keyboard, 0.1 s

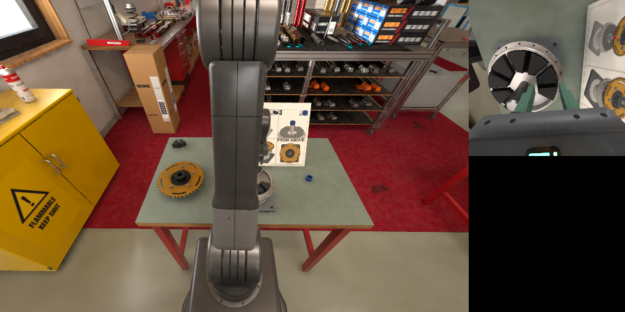R 79 571 509, 0 100 0, 0 0 100, 45. Base. Head 0 45. Camera 693, 0 71 71, 100 0 0

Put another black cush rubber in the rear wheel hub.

> r13 w1 x1
